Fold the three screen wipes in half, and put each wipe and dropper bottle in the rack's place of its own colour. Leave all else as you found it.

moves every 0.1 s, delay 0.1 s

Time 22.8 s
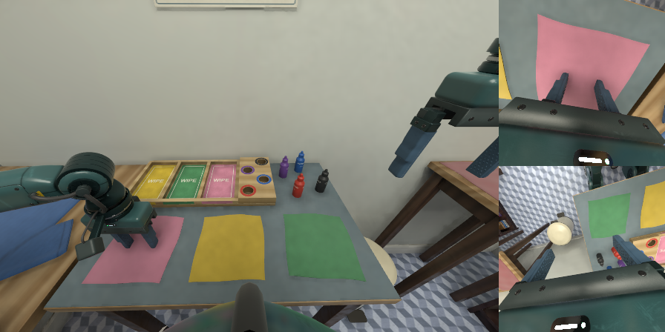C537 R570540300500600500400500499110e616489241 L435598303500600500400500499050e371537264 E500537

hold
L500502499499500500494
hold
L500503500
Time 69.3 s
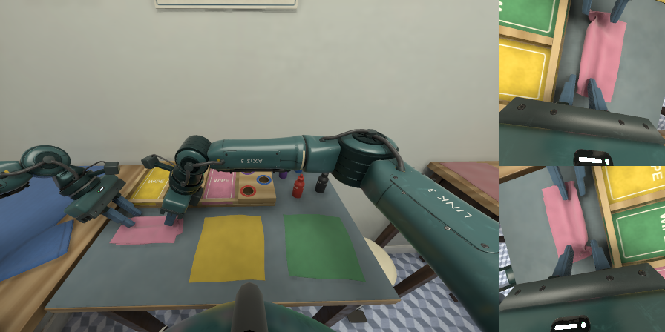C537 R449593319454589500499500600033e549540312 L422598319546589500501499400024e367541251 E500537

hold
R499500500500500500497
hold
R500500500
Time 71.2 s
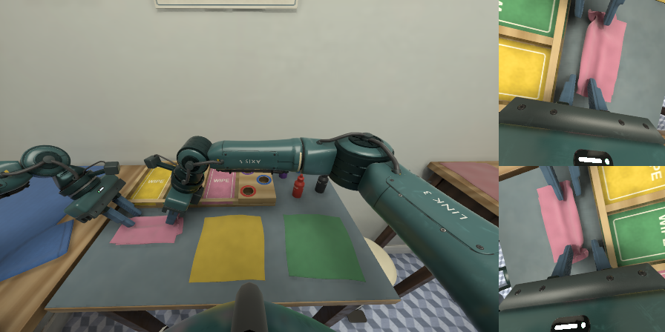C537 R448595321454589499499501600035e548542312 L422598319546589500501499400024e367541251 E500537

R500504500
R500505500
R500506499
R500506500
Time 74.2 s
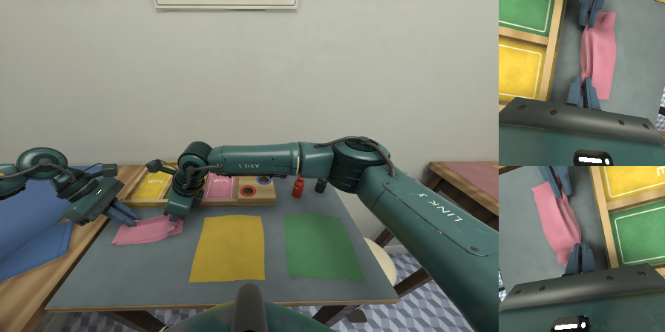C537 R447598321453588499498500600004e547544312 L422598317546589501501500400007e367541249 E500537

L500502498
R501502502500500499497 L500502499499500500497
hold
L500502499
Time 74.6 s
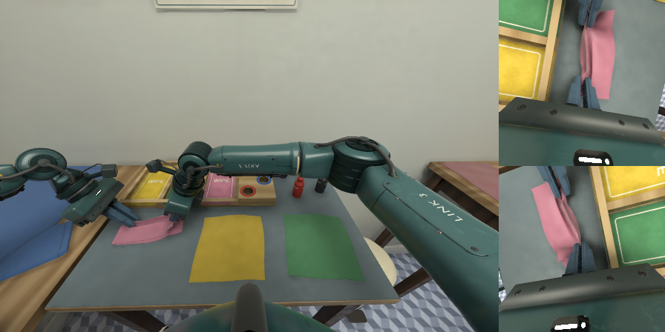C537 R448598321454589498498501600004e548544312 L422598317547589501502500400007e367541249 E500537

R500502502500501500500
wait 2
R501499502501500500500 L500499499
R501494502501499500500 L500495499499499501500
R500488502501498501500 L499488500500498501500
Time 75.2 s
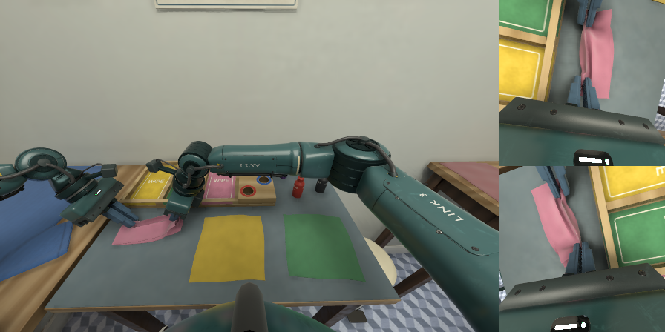C537 R448597321454589499498500600004e548544312 L422597316546589500502499400007e367541249 E500537

R499483501 L498483501500498501500
R501481500500500502500 L499480501500499502500
R502478499500501502500 L500478503500501502500
R503476497500503502500 L501475504500503503500
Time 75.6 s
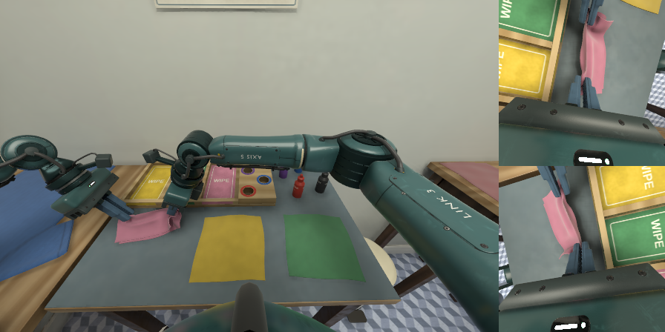C537 R448590322452587499497500600004e549541312 L422590317544590501504499400007e367540248 E500537

R502476495500505503500 L502475504499506503500
R502478494500507503500 L503477505500508503500
R502482494500509503500 L503481506500509503500
R502488496500509503500 L503487507500509503500
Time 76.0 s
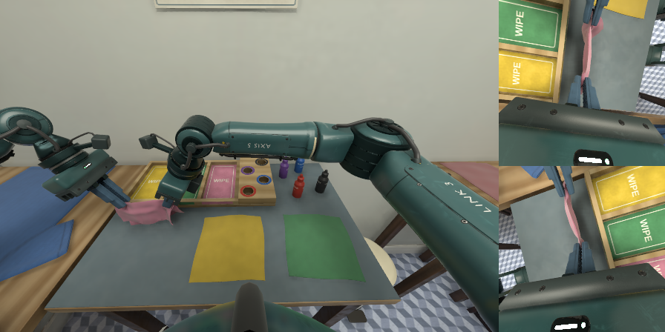C537 R449580320448586503505499600004e552536312 L423580319540591497495499400007e368538253 E500537

R503493498500509503500 L504492507500509504500
R504495500500510503500 L505494508501509504500
R504496500500510504500 L505494508501510504500
R503496499500510504500 L505495509501511503500
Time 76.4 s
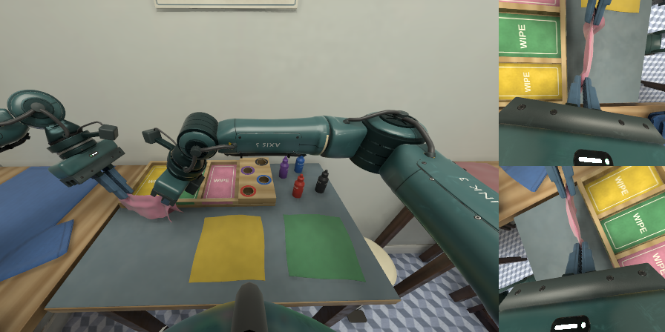C537 R450577319445583511519500598004e555533312 L424576322535593493481499402007e370537261 E500537

R503496500500511503500 L507497510501511503500
R503497500500511503500 L507497510501511504500
R503497501499511503500 L507498511501511504500e509493517
R503497501499511503500 L506498511502511504500
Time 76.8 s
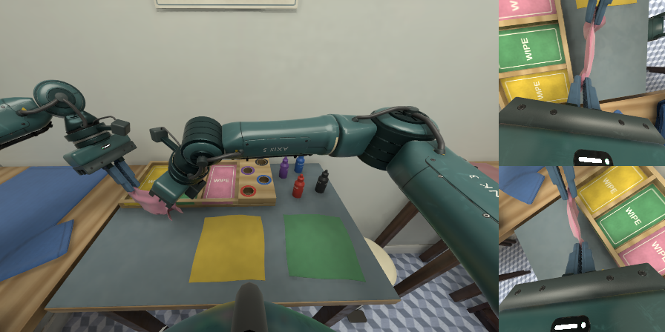C537 R451575319443580519534501594004e557531312 L427574326528595488466499406007e374535269 E500537

R503498501500512503500 L506498511502511504500
R502499501500511503500 L506498511502511503500
R501499501500511503500 L506499511502511503500
R501500502500511502500 L507500511502510503500
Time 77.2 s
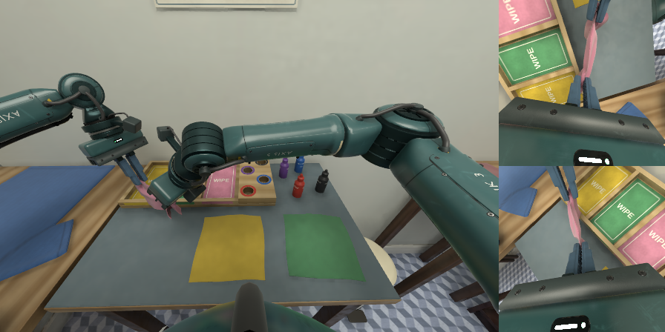C537 R452574319444578528549504587004e558530312 L429573331521597487451499413007e378533276 E500537

R501500502501511502500 L507501511502510503500
R501499503501511503500 L507501512502510503500
R501499504500511503500 L507501512502510503500
R501500505500510502500 L507501512502510503500
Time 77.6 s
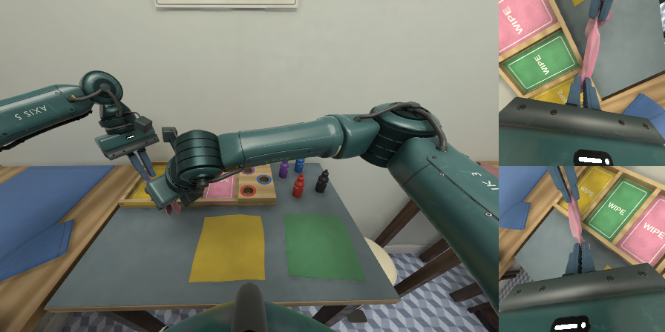C537 R453574321446575538563506578003e557529312 L432573336515598487438499422007e382532282 E500537

R501500506501510502500 L507501512503511502500
R501500506501511502500e494496499 L507501512503511502500
R501500506500511502500 L508500513503510502500
R500500507501510502500 L508500513503510502500
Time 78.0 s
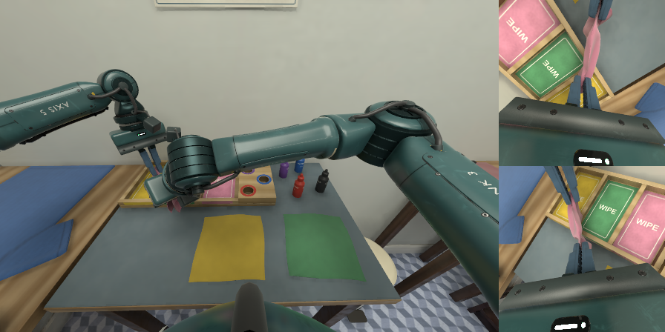C537 R453574323450573546574507567003e555528312 L436573342510599488426499432007e387531287 E500537

R501500508501510502500 L508500513503510502500
R502500508501511502500 L508501513502510502500
R502500507500511502500 L508500514502511502500
R502501507500511502500 L508500514503511502500
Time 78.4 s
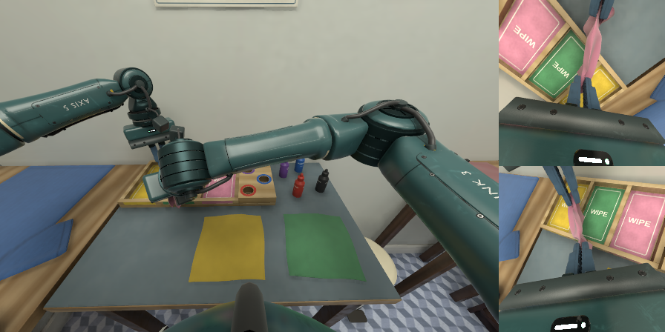C537 R454574326456571554583509555003e552528312 L439573348505599490417499444007e392530292 E500537

R502500508500511502500 L508500514504510502500e511495509
R501500509501511501500 L508501514503510501500
R501500509501511501500 L509501514503511501500
R501501510501510501500 L509503514503511501500
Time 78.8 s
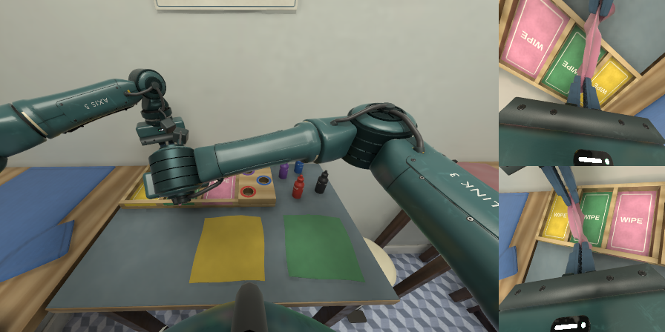C537 R454575330464570561590511541003e548529312 L442575354502600494409499458007e397530296 E500537

R501501510500510501500 L509502514503510501500
R500502511500511501500 L508502513503510501500
R500502512501511502500 L508502513503511501500
R500502512501511501500 L509503514503511501500
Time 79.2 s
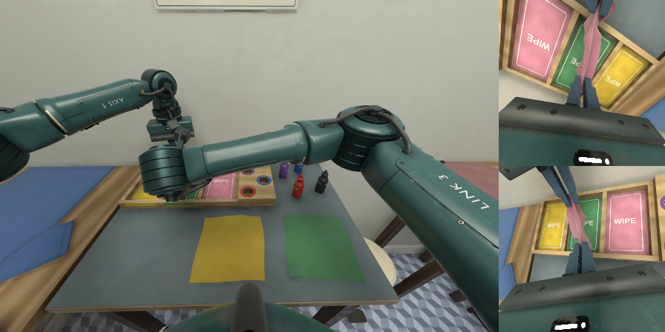C537 R454575334471570566595512529003e544530311 L446575359500600497404499470007e402530300 E500537

R500503512501511501500 L510503515503510500500
R499504511500510501500 L509503514503509500500
R500503510500508501500 L508503512503508500500
R500501508500506501500 L506502509502507500500
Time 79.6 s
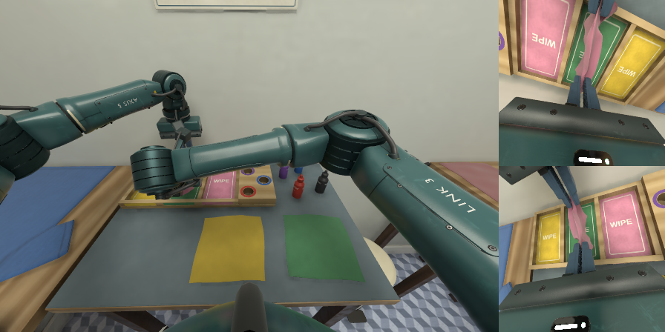C537 R454577340482569570598514512003e539531310 L450577365499600502401499487007e407530303 E500537

R500500505500505501500 L504501506501505500500
R500500502 L502501503
hold
R500500500
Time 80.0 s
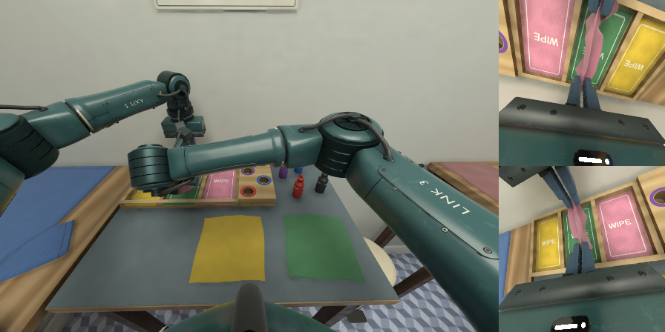C537 R454577342485568571599515507003e537532310 L452577368499600503400500493007e410531304 E500537

hold
hold
hold
hold
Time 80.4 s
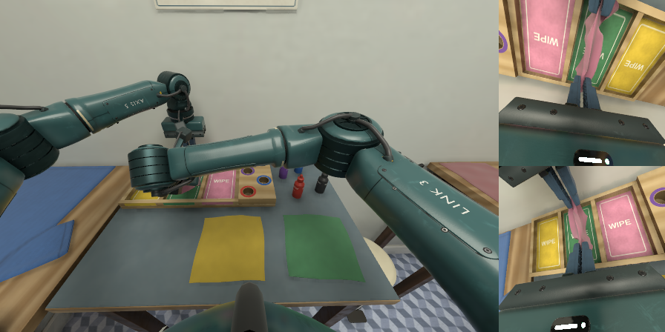C537 R454577342485568571599515507003e537532310 L452577368499600503400500493007e410531304 E500537

hold
R500501501 L501501502
R500504502500501500500 L501503503501501500500
R501507503500502500500 L502506505501503500500
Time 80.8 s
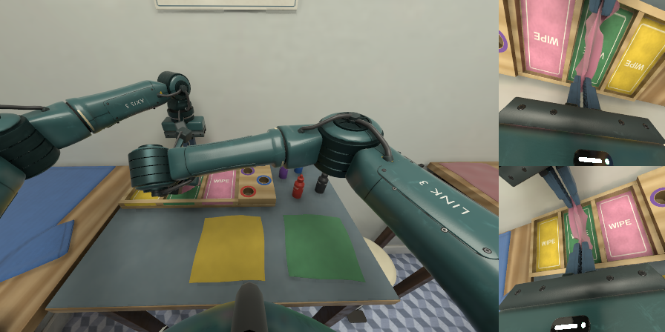C537 R454578342485568571599515507003e537532310 L452577368499600503400500493007e410531304 E500537

R501508504500503500500 L503508506501503500500
R503509505500503500500 L506509506500503500500
R504510504500502500500 L507509506500502500500
R505510502 L508510504
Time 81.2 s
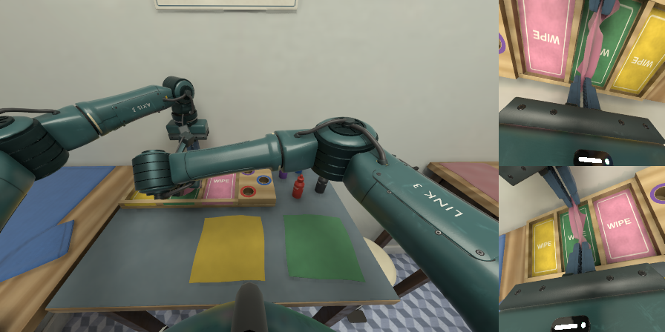C537 R455581344488568572599515503003e536534310 L454581370500600503400500497007e412532305 E500537

R506509500500501500500 L509510502
R507508500 L510509501
R509508500 L512509501
R511507500 L512508501
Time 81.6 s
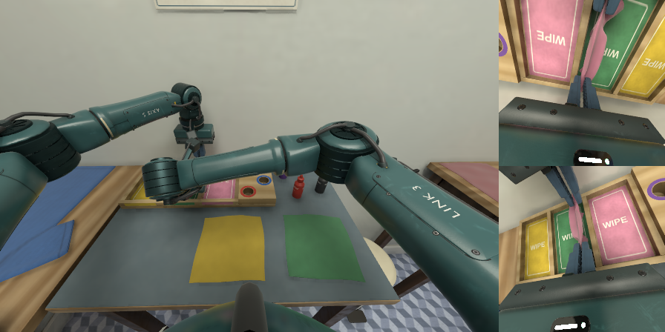C537 R458585345488568572599515502003e538536310 L458585371500600504400500497007e415534307 E500537

R511507499 L512507500
R510505499 L512506500
R510504499500500499500 L512506500
R511504500 L512505501501500501500
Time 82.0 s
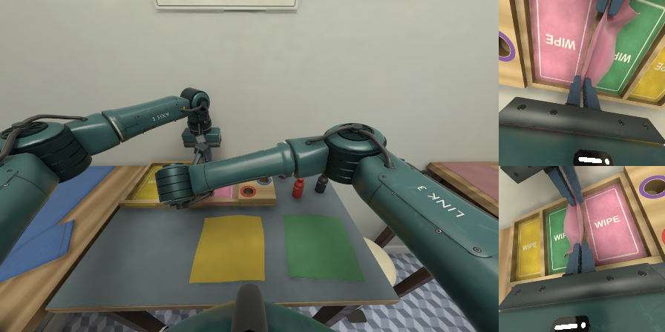C537 R462588345488568572599515502003e542537311 L463588371500600504400500497007e418535308 E500537

R511504500500500499500 L513504501501501502500
R512503500 L513504500
R511503499500500499500 L514505499500500501500
R511504499 L513505500
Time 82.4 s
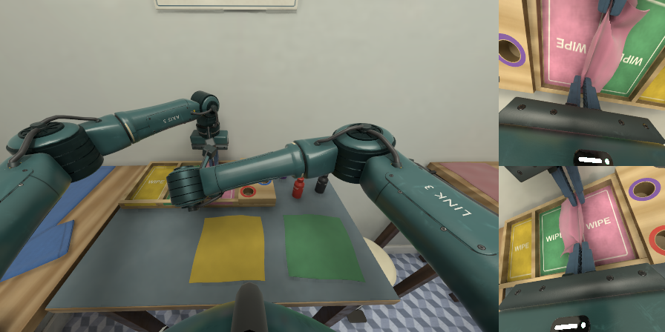C537 R467589345489568572599513502003e546537312 L468590371498600504400498498007e422536309 E500537

R511504499500501499500 L513505500500500501500
R511504500500501499500 L512505501500500502500
R511504499500500498500 L512505501
R511505499 L511506500501500501500
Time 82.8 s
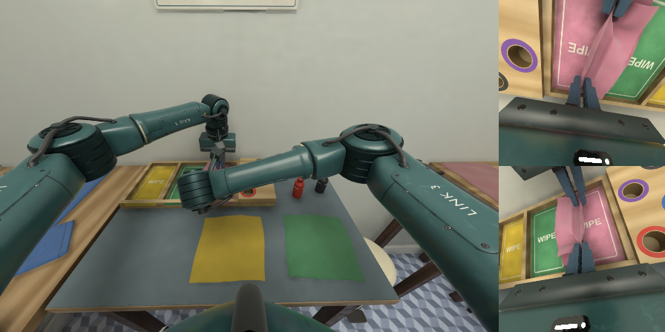C537 R472591345490568572599512502003e550538312 L474592371495600504400495498007e428537311 E500537

R511505499e507497500 L511506500501500501500
R510504499499500499500 L511506500e511500502
R509503499 L511505501
R507502499500500499500 L507502501
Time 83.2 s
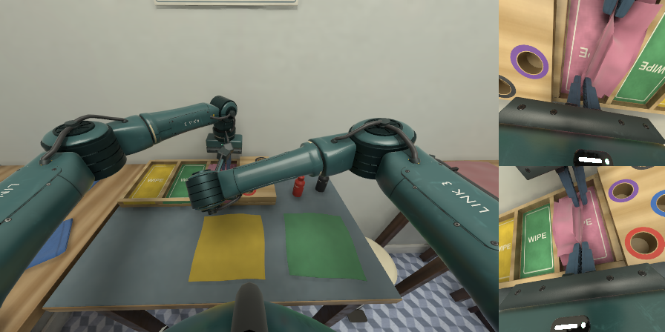C537 R476591345491569572599510502003e554536313 L478593371494600504400494498007e432536311 E500537

R505502499 L505503501500500500500
R502501499 L502502501
hold
hold
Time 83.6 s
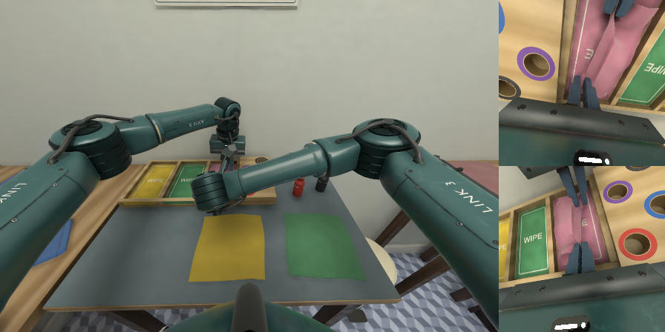C537 R478592345492569572600509502003e555536313 L480594371494600504400494498007e435536312 E500537

L500501501
R499500499500500499500
R499500499499500498500 L501501500501500499500
R499500499499500497500 L501501500501500498500
R499499499500500497500 L501501500
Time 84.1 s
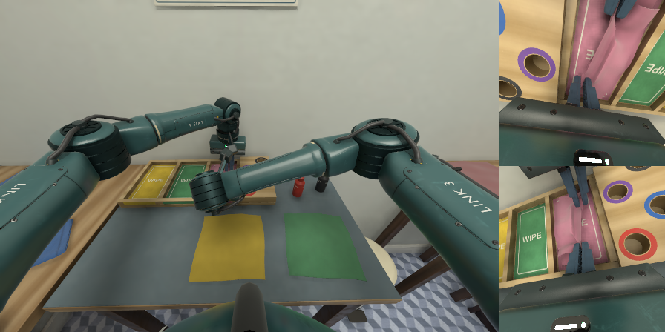C537 R478592345493569572600508502003e555536313 L481594371495600504400495498007e434536312 E500537

R500499500500501497500 L501501500500500498500
R500500500500501497500 L502501500500500498500
R499500499 L501501500500500498500
R499500499500500498500 L501501499
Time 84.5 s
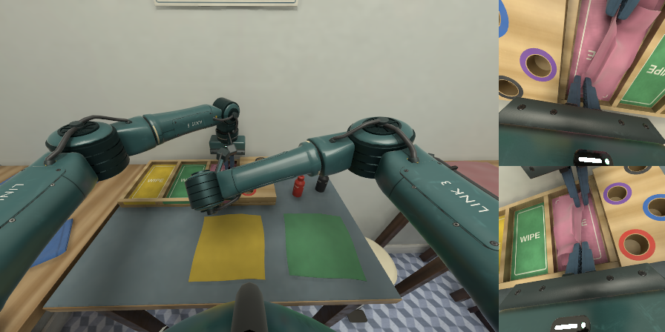C537 R478592345497569572600503501003e553535313 L481594371497600504400497498007e433537312 E500537

R500500499500500498500 L501501499500500499500
R500500499500500498500 L501501500500500498500
R500500500
R499500500500500499500
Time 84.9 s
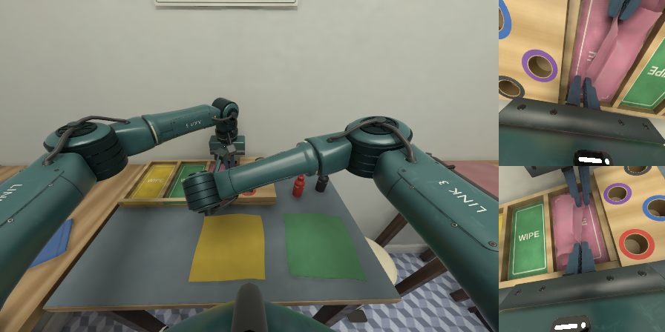C537 R478592344498569572600501502003e552535312 L482594370499600504400499498007e433537312 E500537

R500501500
R500501500500500499500 L501502500
hold
R501501500 L500503500
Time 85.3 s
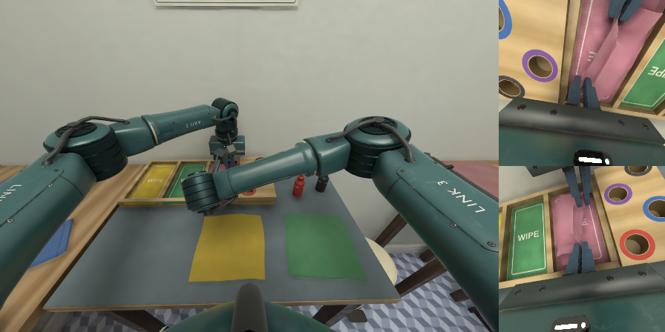C537 R478593345499569572600500502003e551535312 L482594370499600504400499498007e432537312 E500537

R501502500
L500504501
R500504500 L501506500
R500500500 L500500500
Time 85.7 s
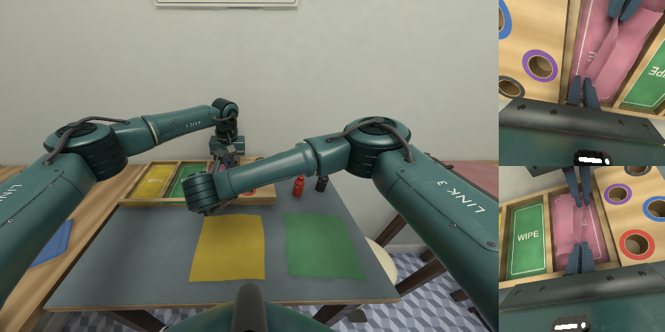C537 R478593345499569572600500502003e551535313 L482594371499600504400499498007e432537312 E500537

R500500500 L500500500
hold
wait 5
R501501501
R502502501 L501501501
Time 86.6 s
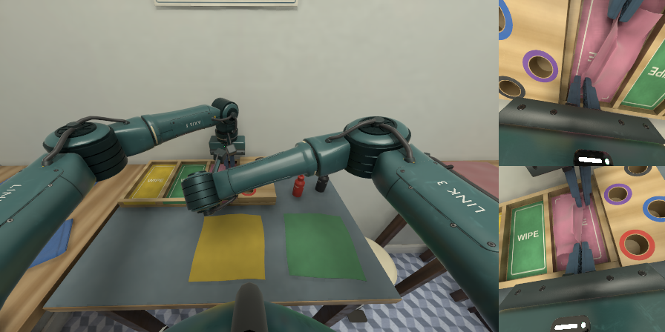C537 R478593345499569572600500502003e551535312 L482594370499600504400499498007e432537312 E500537

R503502501499500500500
R503502501 L500502500501500499500
R504502500499500500514
R504501500500500500503
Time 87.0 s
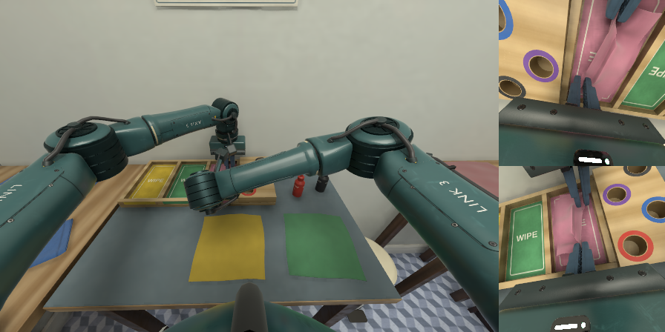C537 R479593345499570572600500502003e552535313 L482594370500600504400500498007e432537312 E500537

R504501501 L500501500499499500504
R503501501500500500494 L499501499
R503501500500500499504 L499501499500500500504
R503501499 L499501499
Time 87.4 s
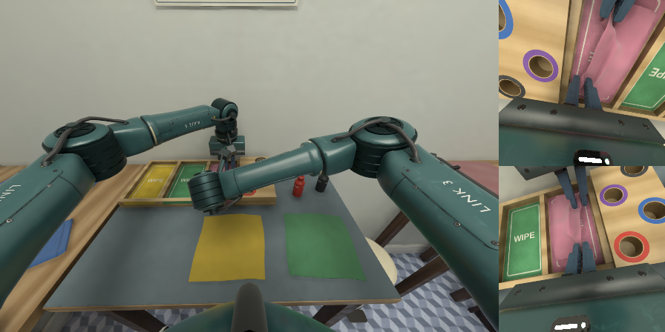C537 R480593345498570572600500502007e554535313 L482594370500600504400500497011e432537311 E500537

R503502500 L498501500500500500503
R504502500
R504502500 L499502499
R504502499 L499502499
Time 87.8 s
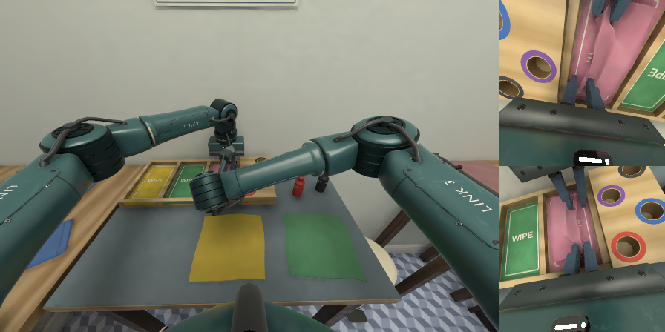C537 R482593345499569572600500502010e555535313 L481594370500600504400500497018e431537311 E500537

R504502499499500500505 L498502499
R504502500
R503502500 L499502499500500500505
R502502500500500500495 L499502499
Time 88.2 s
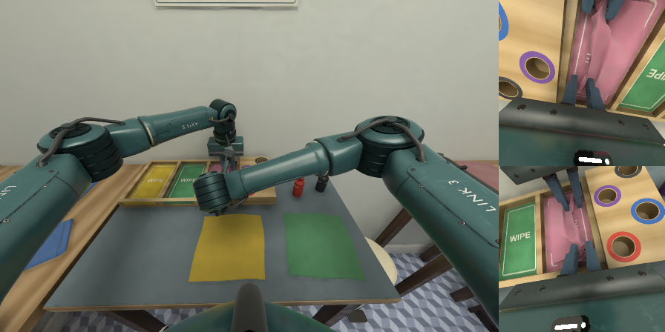C537 R483593344498570572600500502015e556535313 L481594370500600504400500497018e430537311 E500537

hold
hold
hold
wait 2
R501501500499501499503 L499501500500500500503
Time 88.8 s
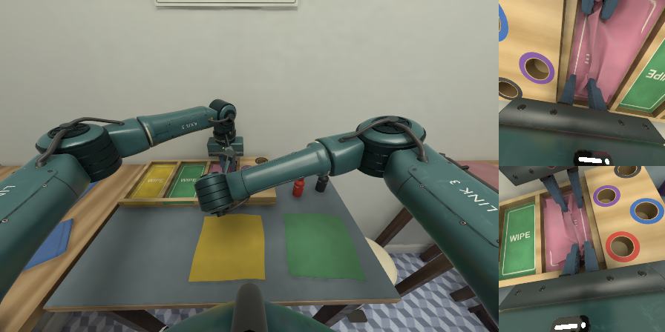C537 R483593344498569572600500503011e557535313 L481594369500600504400500497022e430537311 E500537

R500500501499501499507 L499499500500500501503
R498497501 L500497501499500501497
R498495500500500500505 L501495500
R498492499 L501492500
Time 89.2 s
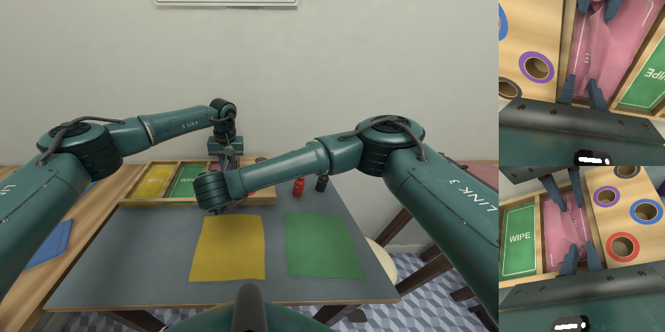C537 R483592344499570572600499502022e556534313 L481594369499600504400499497022e430537311 E500537

R499491498500500500505 L500491499500501500506
R499491497 L500491499
R500492497500500500506 L500492499500500500505
R499492497 L500492499
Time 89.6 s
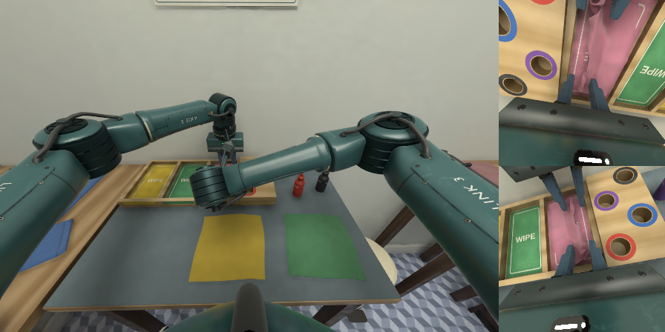C537 R483589343499570572600499502032e556533312 L481590369499600503400499498032e430535311 E500537

R499492498500501500505 L499492499500500500505
R498492498 L498492500
R497492498500500500505 L497492500500500500505
R496492497 L497492499
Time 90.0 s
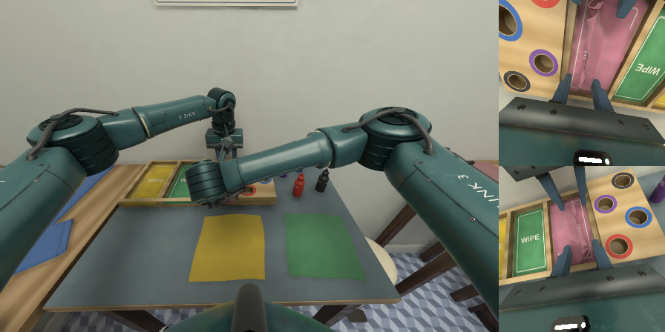C537 R482585342500570572600499501043e555531312 L480587369499600504400499498042e430534311 E500537

R496492497500500500504 L496493499500500500505
R496493498 L496493499
R496495500 L496494499
R497496500 L497496500
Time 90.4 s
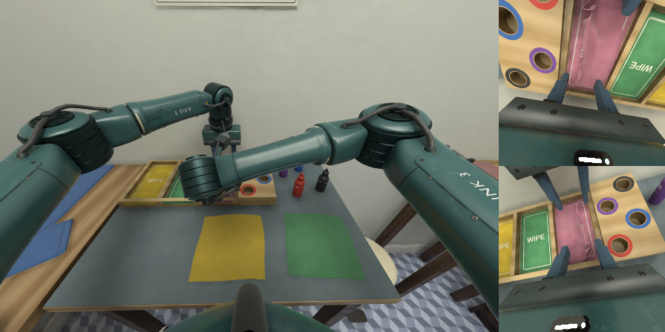C537 R480582341500570572600499501048e554529312 L479583368499600504400499498048e429532310 E500537

R498497500 L497497500
hold
R499500500500500500505 L499499500500500500505
L500500500
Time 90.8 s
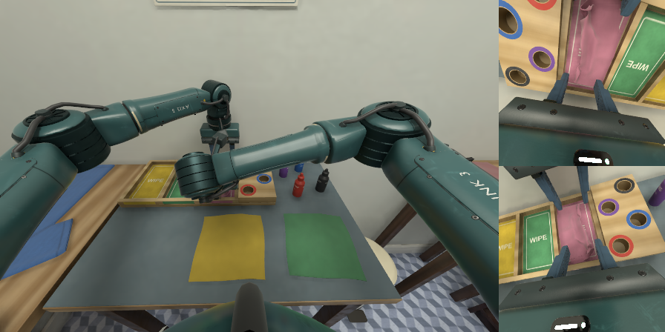C537 R480581341500570572600499501048e553529312 L478582368499600504400499498048e428531310 E500537

hold
L500500500500500500497
hold
hold
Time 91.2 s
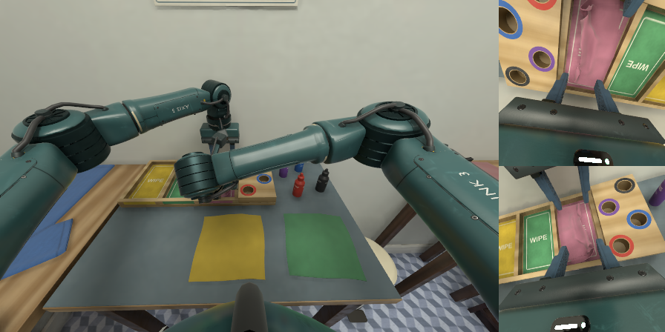C537 R479581341500570572600499501053e553529312 L478582368499600504400499498050e428531310 E500537

R500500500500500500503
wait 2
R501498498500498500497 L499499499500498500500
R503496496500495500495 L498497498500496500503
R505492493499492500500 L496493496500493500500
R506490491499490500497 L495491495500490500492
